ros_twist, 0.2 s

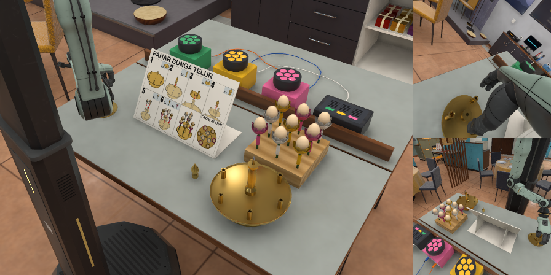R 293 355 87, 0 0 -100, 88 48 0, 94, tips 19 0 149, 31 113 150, 8 113 150, -13 49 80. Base. Camera -371 -978 1060, 52 54 -66, 72 -69 0

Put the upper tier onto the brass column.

twist: {linear: {x: -0.001, y: 0.003, z: -0.015}, angular: {x: 0.00, y: 0.00, z: 0.00}}
gripper: {position: 0.094}
thumb: {thumb_x: 0.000, thumb_y: 0.000, thumb_z: 0.000}
index: {index_x: 0.000, index_y: 0.000, index_z: 0.000}
middle: {middle_x: 0.000, middle_y: 0.000, middle_z: 0.000}
ring: {ring_x: 0.000, ring_y: 0.000, ring_z: 0.000}
cmd_vel: {linear: {x: 0.000, y: 0.000}, angular: {z: 0.00}}
